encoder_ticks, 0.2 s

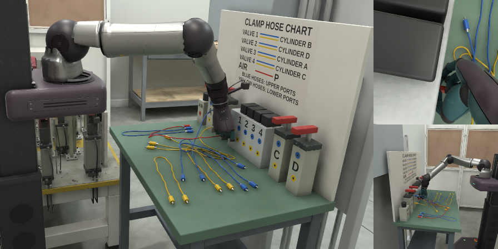R joints 35 84 60 82 83 -59 -8, 660 -5 910, 50 39 -77, -27 -78 -57, 0, tips 14 42 105, 18 64 110, 6 45 63, -10 43 56, -22 42 51. Torso joints 846. Base. Camera -162 -1027 1393, 49 81 -33, 86 -50 7
2447,3002,2734,2982,2989,1378,1963,0,14,42,105,18,64,110,6,45,63,-10,43,56,-22,42,51,846,0,0,2048

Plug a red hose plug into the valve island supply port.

2446,3001,2735,2979,2992,1376,1960,0,14,41,104,18,65,110,6,45,63,-10,43,56,-21,41,51,846,0,0,2048
